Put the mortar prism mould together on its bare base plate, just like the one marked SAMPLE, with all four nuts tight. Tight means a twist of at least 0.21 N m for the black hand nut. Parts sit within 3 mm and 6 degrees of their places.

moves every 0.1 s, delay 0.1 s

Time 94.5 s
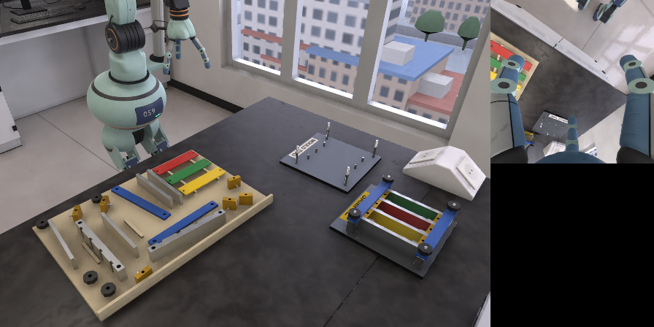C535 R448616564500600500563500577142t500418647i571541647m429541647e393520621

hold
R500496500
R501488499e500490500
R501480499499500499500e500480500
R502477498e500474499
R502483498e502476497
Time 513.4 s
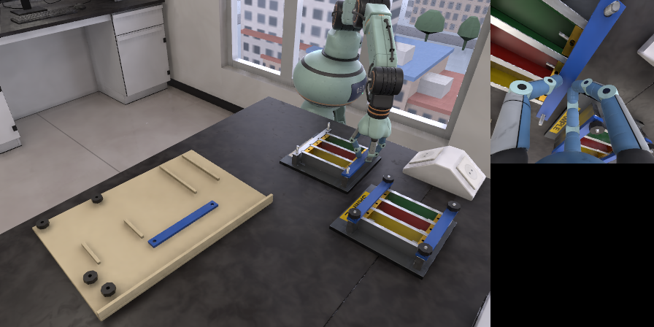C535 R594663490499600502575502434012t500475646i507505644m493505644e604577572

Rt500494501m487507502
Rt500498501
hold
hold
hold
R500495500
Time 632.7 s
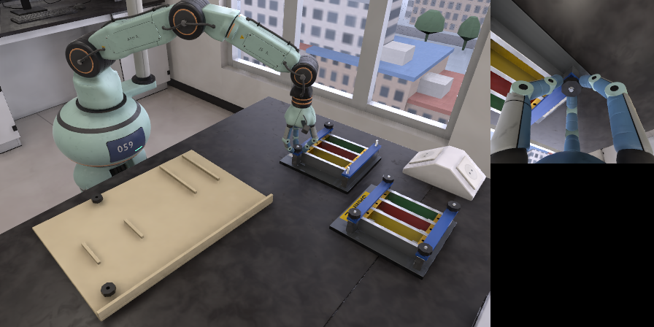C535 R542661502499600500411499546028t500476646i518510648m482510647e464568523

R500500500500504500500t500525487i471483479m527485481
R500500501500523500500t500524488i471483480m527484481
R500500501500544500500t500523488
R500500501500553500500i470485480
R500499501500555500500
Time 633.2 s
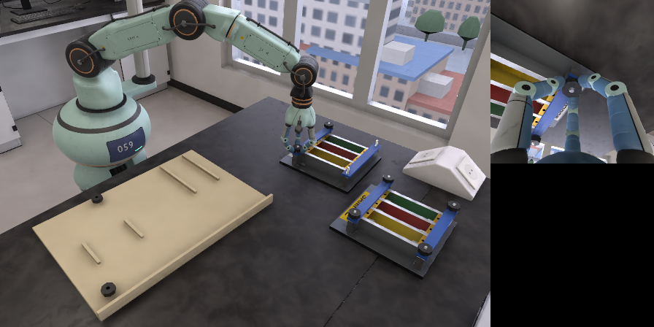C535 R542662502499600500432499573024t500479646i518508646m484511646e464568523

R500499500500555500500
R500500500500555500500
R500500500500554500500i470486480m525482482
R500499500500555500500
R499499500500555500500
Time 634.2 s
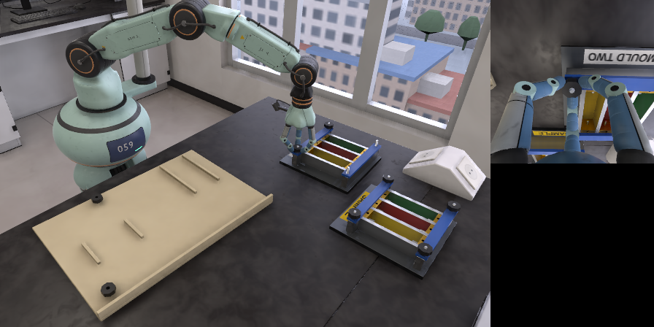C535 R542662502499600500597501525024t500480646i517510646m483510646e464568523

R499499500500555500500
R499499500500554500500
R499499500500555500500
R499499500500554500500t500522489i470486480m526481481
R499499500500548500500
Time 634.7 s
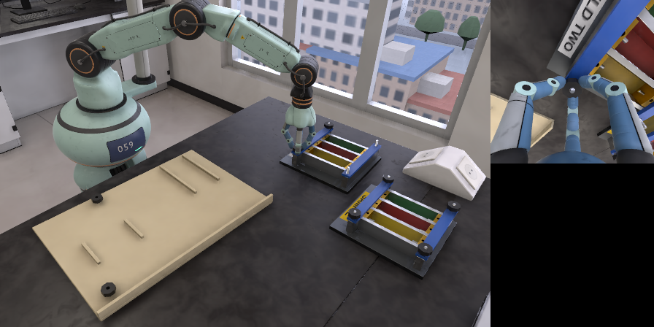C535 R542662502499600500571500430024t500480646i517509646m483511646e464568523

R499499500500541500500
R499499500500535500500i468490480m524478481
R499499500500531500500i467492480m522476481
R499499500500528500500
R499499500500525500500i465495480m520473481
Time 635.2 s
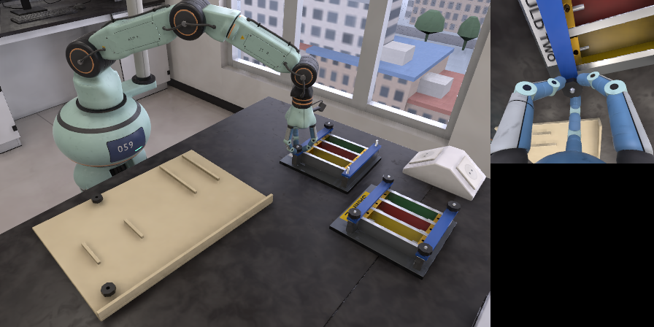C535 R542662502499600500505500400024t500481646i519505646m486515646e464568523

R499499500500516500500
Rt501521489i464497480m519471481
hold
Rt501521489i463498480m518470481
R499499501500503500500t501521489i463499479m518469480
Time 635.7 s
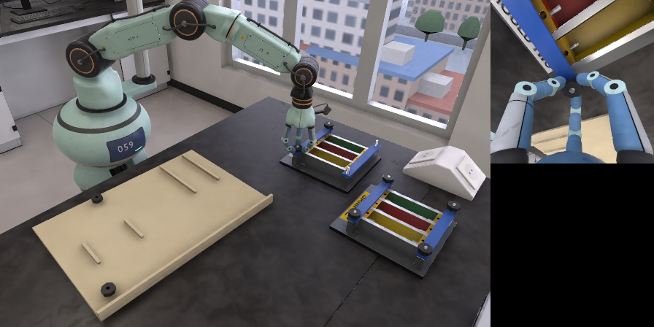C535 R542662502499600500481500402024t500481646i520505646m487515645e464568523

R499499501500511500500
R499499501500518500500t501521489i463499479m517468480
R499499501500514500500
Rt501523489i469491481m515467481
Rt501523488
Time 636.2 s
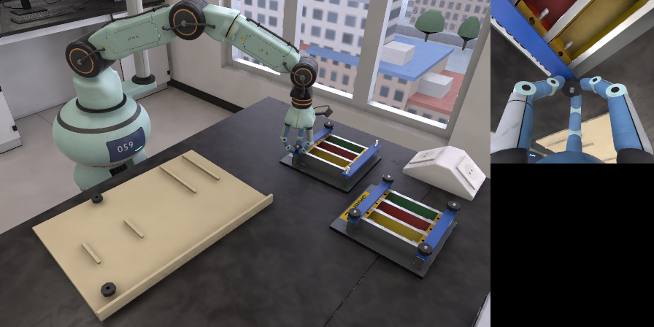C535 R542662502500600500465500406024t500479646i515513646m488515645e464568523

Rt501523488m514466481
Rt501518492i476492487m513474486
Rt500506498i491497497m505493497
R500499502t500499500i501501500m499501500
Rt500497500i502502500m497501500
R500500501t500495500i503503499m495501500
Rt500493499i506502499m491501500
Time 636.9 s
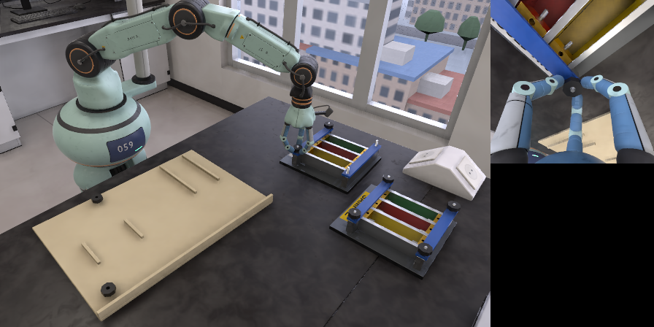C535 R542662502500600500463500407030t500477647i518514647m487518645e464568523

Rt500496500i507501500m490500501
Ri504499500m492497501
hold
Ri500499500
hold
hold
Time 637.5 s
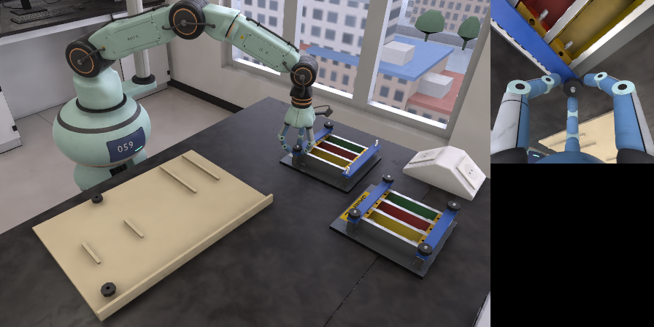C535 R542662503500600500463500407041t500472647i524514646m476515646e464568523

R500491500
R498482498
R489480489500497500500
R478484478500493500500
R470489469500491500500
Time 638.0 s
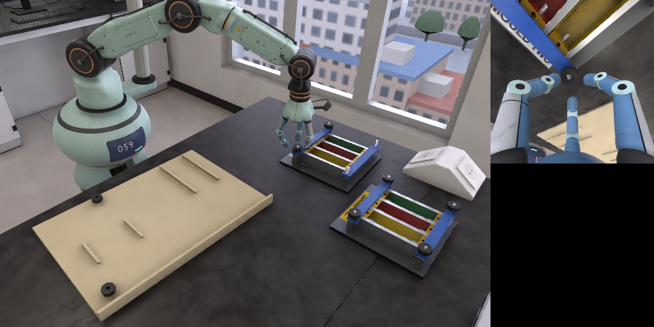C535 R538655499500600500466500406040t500472647i524514646m476514646e462563522

R465495464500490500500
R463499462500489501500
R463500461500489501500
R463500461500489501500
R463500462500489500500
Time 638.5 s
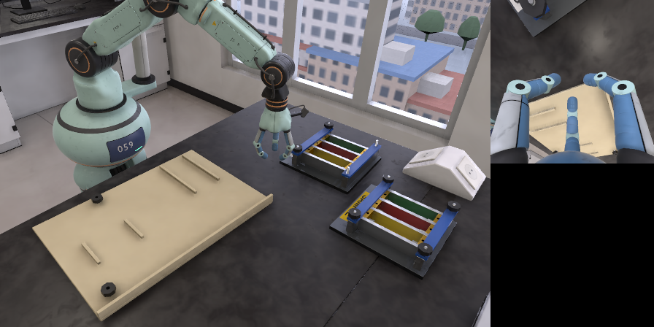C535 R519653479500600501485501401040t500472647i524514646m476514646e451551513

R463500462500489500500
R464500463499490501500
R464500462499490501500
R463500462500489501500
R464499462500489500500
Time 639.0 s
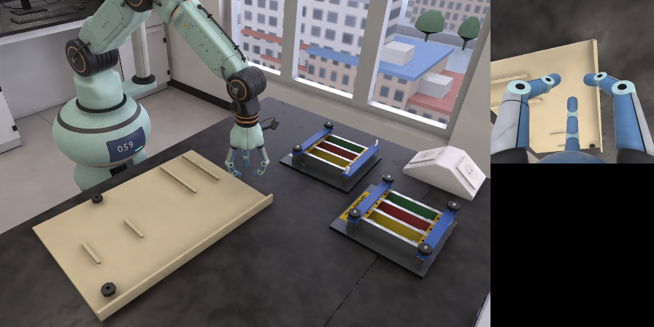C535 R499653459500600500506500400040t500472647i524514646m476514646e441545503

R464500462500489500500
R463500462500489501500
R463501462499489501500
R464500463499490500500
R464500463500490500500
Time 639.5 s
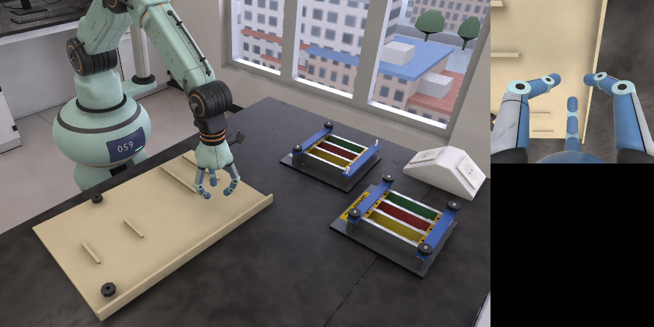C535 R479653438500600501527501404040t500472647i524514646m476514646e431544493

R464500462500489500500
R463500462500489501500
R463500462499489501500
R464500462499489500500
R464500462500489500500
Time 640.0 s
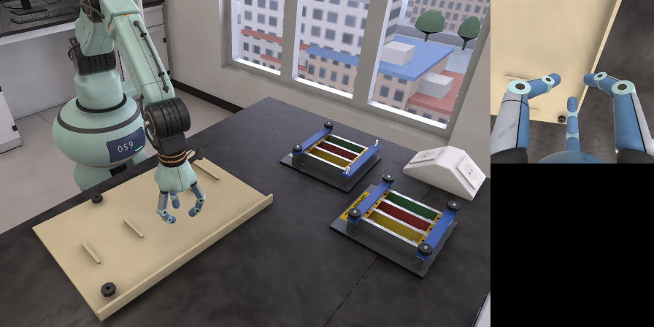C535 R459653417500600501546501411040t500472647i524514646m476514646e422547483

R463500462500490500500
R463501462499490500500
R464501463499489501500
R464504463499489501500
R464509463500490500500
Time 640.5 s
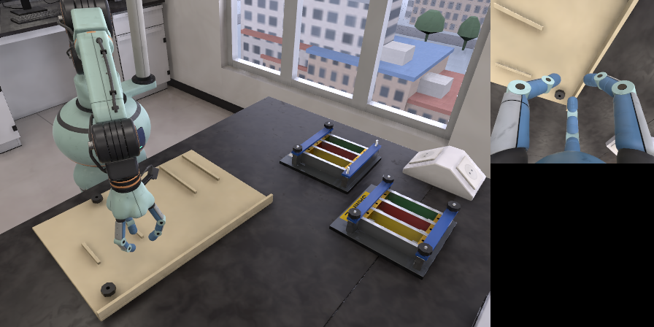C535 R438653397500600501564501423040t500472647i524514646m476514646e412555472

R468515467500491500500
R472519471499492500500
R482520481499494500500
R491518491
R497511496
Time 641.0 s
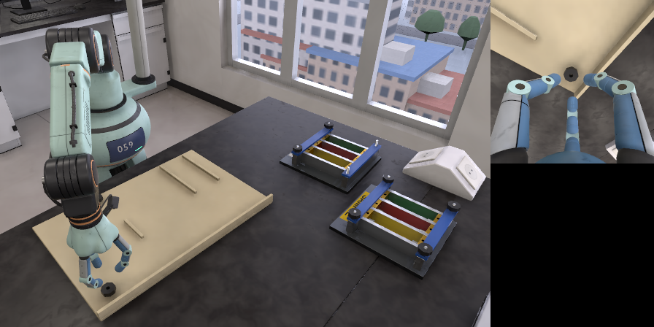C535 R424662382500600501574501433040t500472647i524514646m476514646e404571461

hold
hold
hold
hold
R500507501
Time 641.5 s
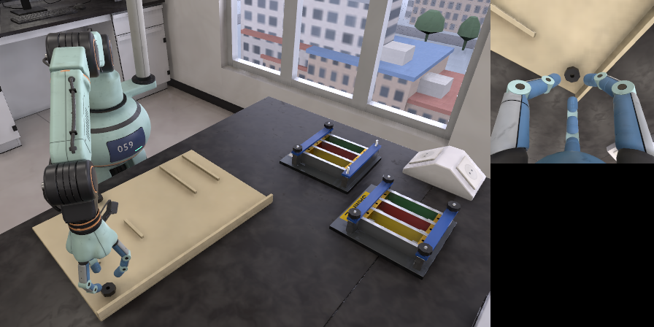C535 R424664381500600501574500433040t500472647i524514646m476514646e404573460

R500514501
R500518500
R500518499
R500516500
R500512500
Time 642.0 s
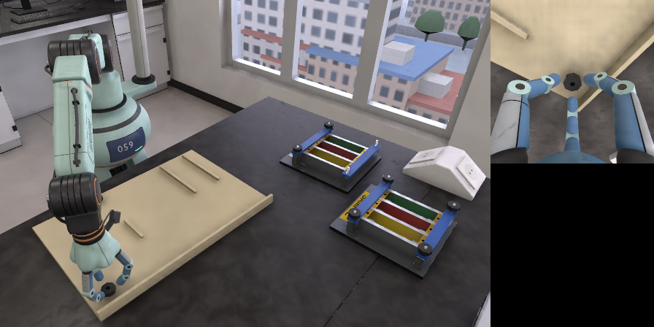C535 R424672381500600501574501433040t500472647i524514646m476514646e404577459

R500509500
R500505500
R500502500
hold
Rt500505500i497498500m503498500
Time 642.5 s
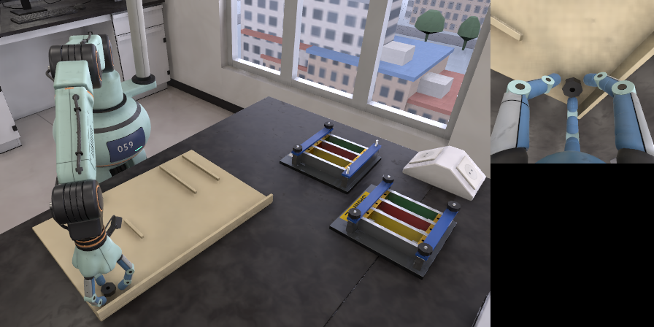C535 R424675381500600501574500433040t500472647i524514646m476514646e405579459

hold
Rt500505500i496498500m503498500
Rt500505500i496498500m503498500
Rt500505500i496498500m503498500
Rt500505500i496498500m503498500
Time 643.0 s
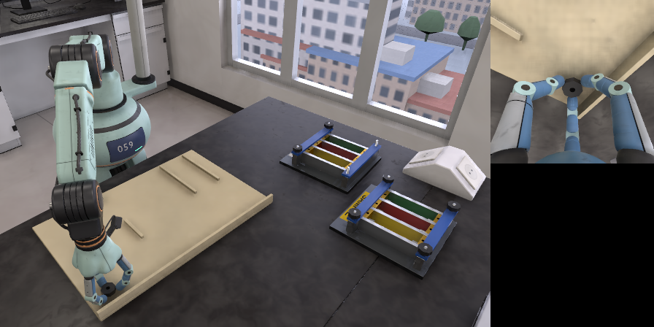C535 R424675381500600501574500433030t500479647i520512646m479512646e405579459

Rt500501500i500499500m500499500
Rt500505497i495496497m506496497
Rt500509496i489493495m511493495
Rt500512494i486492493m514492493
Rt500511495m513493494
Ri488492494m512493494
R500498500
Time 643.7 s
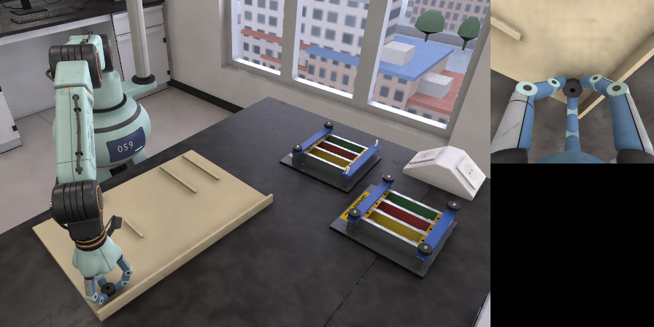C535 R424675381500600501574500433026t500481646i518511646m481511646e405579459

R500497500
R500495500
R500493500
R500492500
R500492500
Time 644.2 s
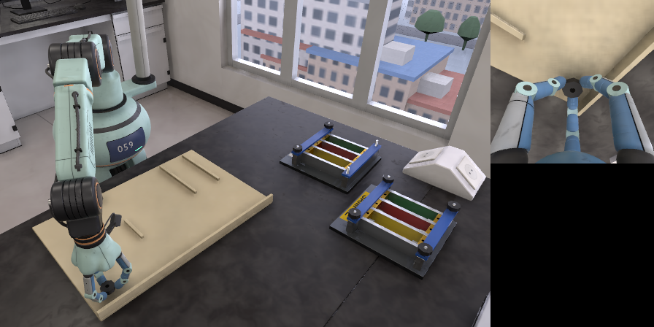C535 R424673381500600501574500433026t500481646i518511646m482511646e404578459

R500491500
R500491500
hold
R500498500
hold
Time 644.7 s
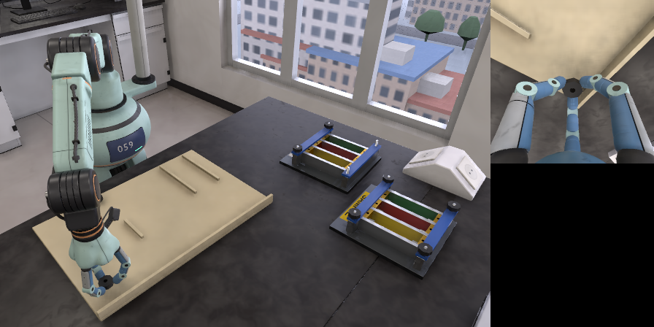C535 R424669381500600501574500433026t500481646i518511646m482511646e404575460

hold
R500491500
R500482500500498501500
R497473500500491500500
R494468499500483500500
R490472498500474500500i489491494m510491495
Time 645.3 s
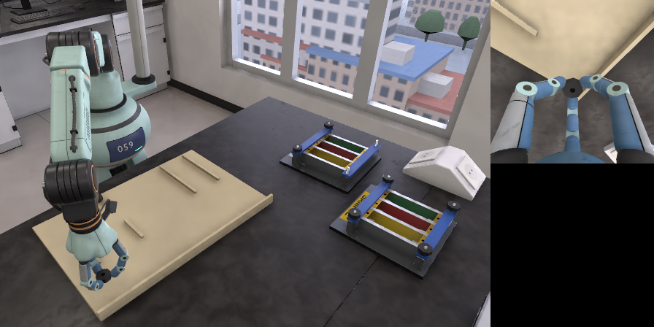C535 R423662381500600500578500437025t500480646i517511646m482512646e404571461

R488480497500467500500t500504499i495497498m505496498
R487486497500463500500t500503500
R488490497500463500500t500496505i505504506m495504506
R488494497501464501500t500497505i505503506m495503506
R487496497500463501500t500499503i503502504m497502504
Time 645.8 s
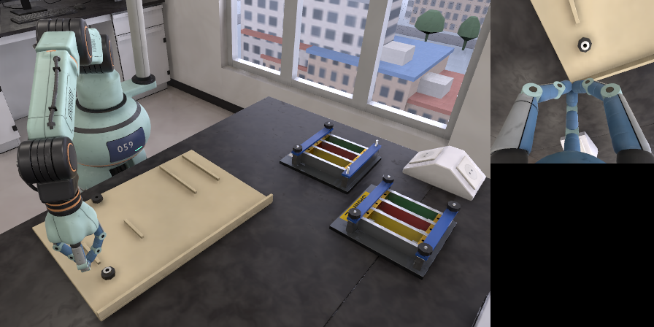C535 R417651380500600500600500493003t500491644i508504642m492505642e400566462

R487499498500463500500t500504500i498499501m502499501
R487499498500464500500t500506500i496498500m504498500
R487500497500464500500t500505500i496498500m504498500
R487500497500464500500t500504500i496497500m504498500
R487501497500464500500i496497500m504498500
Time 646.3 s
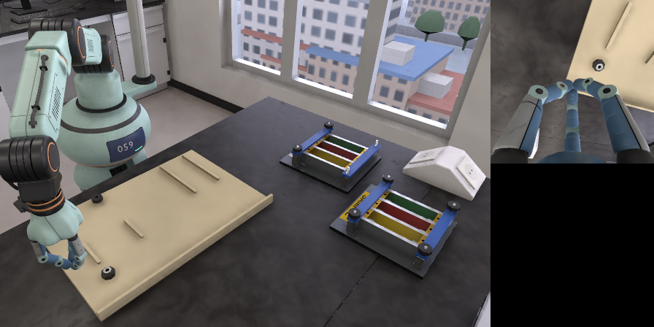C535 R410650379500600500581500559003t500493647i509505647m491505647e397566461

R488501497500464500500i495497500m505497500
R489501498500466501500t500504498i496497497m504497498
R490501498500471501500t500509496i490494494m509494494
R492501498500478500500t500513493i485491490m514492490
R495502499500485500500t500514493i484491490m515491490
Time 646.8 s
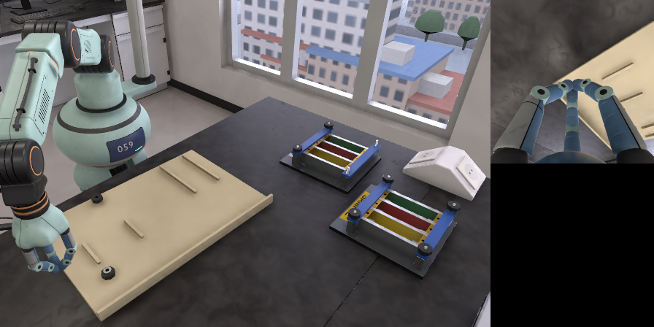C535 R404650377499600501530500596000t500494647i507504647m493504647e394567460

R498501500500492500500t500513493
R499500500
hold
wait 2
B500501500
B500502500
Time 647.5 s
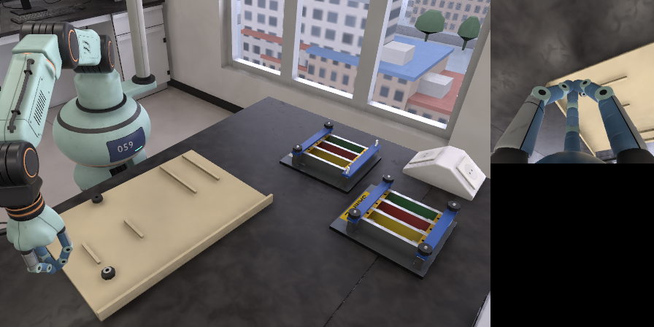C535 R402651377499600501515499599000t500495647i506504647m494504647e393567460

B500504500
B500505500
B500507500
B500509500
B500510500
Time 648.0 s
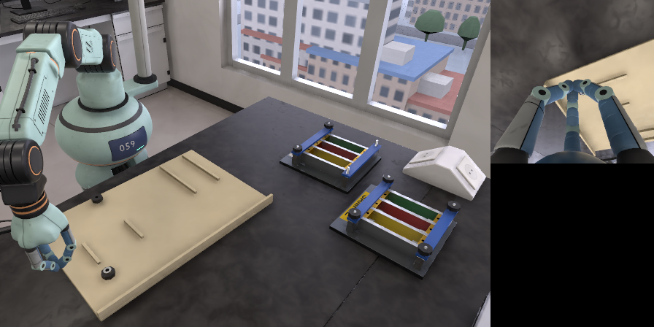C535 R404651379499600501516499599000t500495647i506504647m494504647e394567462

B499511500
B499512501
B500514501
B500516500
B499517500
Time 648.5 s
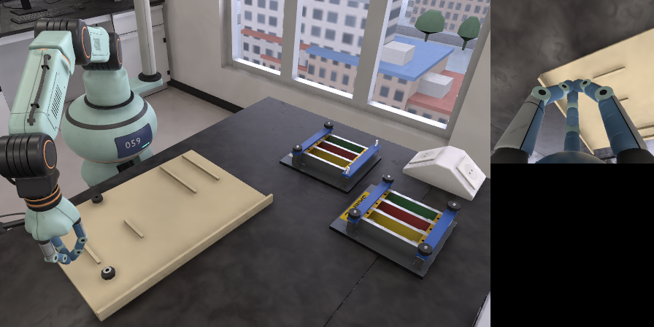C535 R408651384500600501515499599000t500495647i506504647m494504647e399567467

B499518500
B500519501
B500521501
B499523500
B499524500
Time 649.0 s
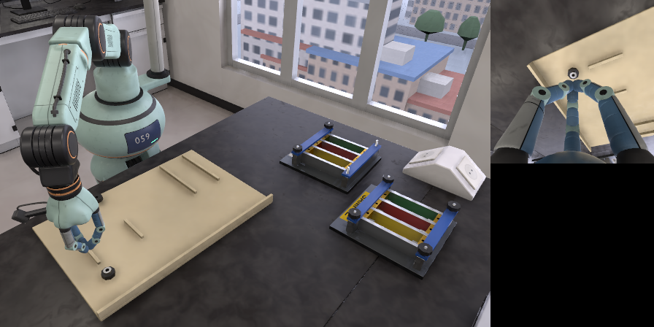C535 R415651391500600501515499599000t500495647i506504647m494504647e406567474

B499525501
B500526501
B500528500
B499529500
B499529501
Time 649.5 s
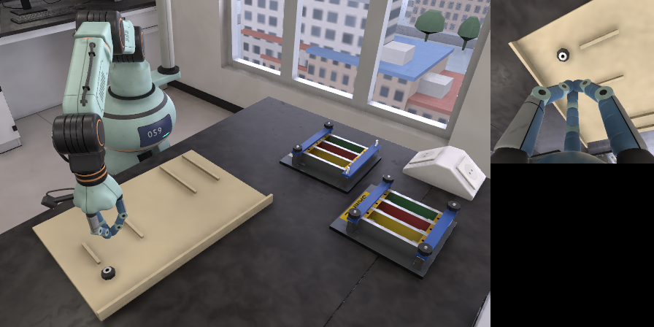C535 R424651402500600501515499599000t500495647i506504647m494504647e415567485

B499530501
B499532501
B499533500
B499533500
B499534501
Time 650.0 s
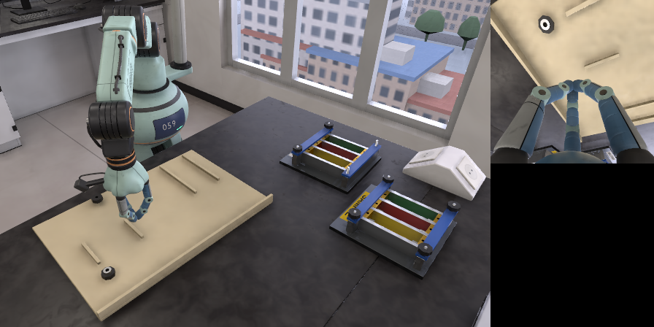C535 R436651415499600501515499599000t500495647i506504647m494504647e426567498

B499535501
B499536501
B499537501
B499538501
B499537500
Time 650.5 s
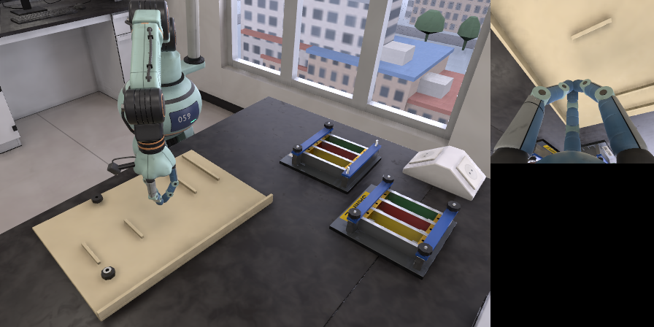C535 R449651430499600501515499599000t500495647i506504647m494504647e439567513

B499538500
B499539501
B499539501
B499540501
B499540501
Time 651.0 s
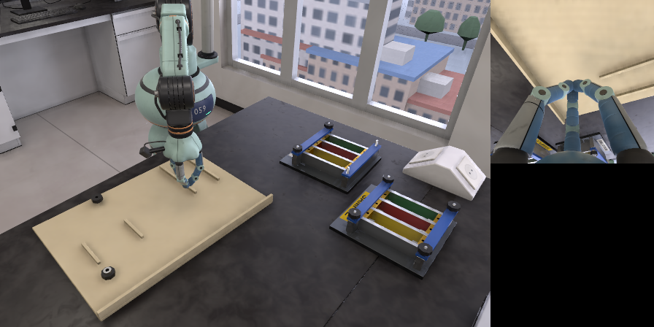C535 R463651447499600501514499599000t500495647i506504647m494504647e453567529

B499540501
B499541501
B499541501
B499540501
B499541501
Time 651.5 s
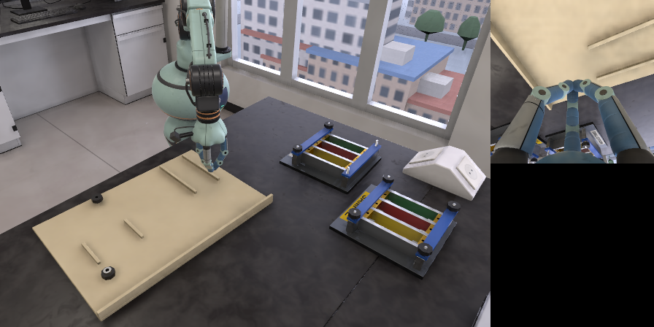C535 R478650464499600501514499599000t500495647i506504647m494504647e467567547

B499541500
B499540500
B499541501
B499541501
B499540501
